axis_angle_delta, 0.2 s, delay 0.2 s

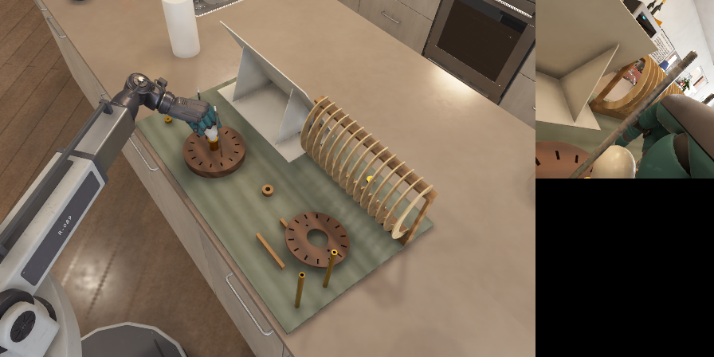R 680 280 1050, 30 -28 -91, 68 -61 41, 23, tips 7 16 122, 22 72 123, 6 36 84, -9 31 76, -18 32 67. Base. Camera 335 -505 1918, 35 49 -80, 82 -58 0

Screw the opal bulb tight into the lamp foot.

position: 0.0 0.0 0.0; gripper: 1.3; thumb: -1.3 0.7 0.0; index: 1.3 -0.7 0.0; middle: 0.0 0.0 0.0; ring: 0.0 0.0 0.0; little: 0.0 0.0 0.0
base: 0.0 0.0 0.0
